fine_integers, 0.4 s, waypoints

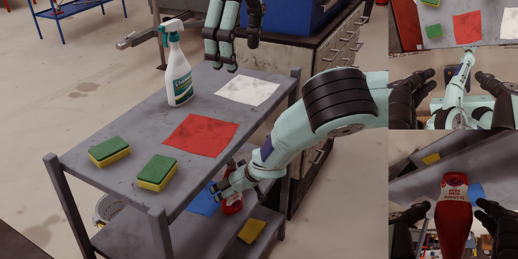R 656 -129 660, 56 -26 -79, 43 91 0, 101, tips 0 -63 176, 15 61 178, -15 61 178. L 530 47 1220, 0 0 -100, 0 -100 0, 89, tips 0 61 177, 15 -50 178, -15 -50 178. Camera 217 606 1478, 51 -65 -56, -82 -57 -8
65637,-12857,65956,5428,24280,-1833,10091,0,-6251,17638,1517,6089,17831,-1517,6091,17813,53011,4734,122042,-31416,-1,0,8879,0,6081,17715,1517,-5048,17834,-1517,-5048,17834

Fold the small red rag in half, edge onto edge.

65642,-12852,65963,5428,24279,-1833,10164,0,-6256,17633,1517,6121,17820,-1517,6171,17812,53012,4737,122054,-31411,-7,-3,6486,0,4662,17715,1517,-3941,17834,-1517,-3941,17834
